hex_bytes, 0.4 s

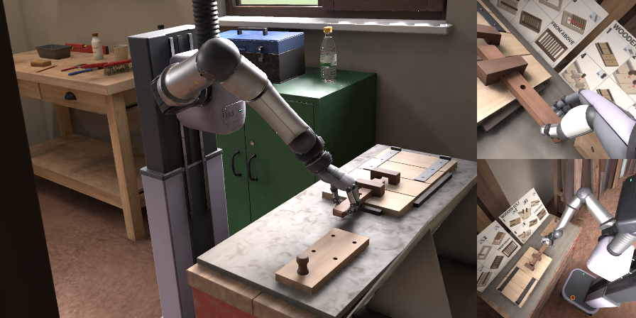R 218 594 1180, 8 99 15, 82 2 -57, 25, tips 12 20 107, 18 59 107, 3 57 107, -11 55 101. Base. Camera 648, -3 36 93, 100 7 0

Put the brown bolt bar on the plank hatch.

8F4821820800800800E03800800800800800800800800800800800800800800800
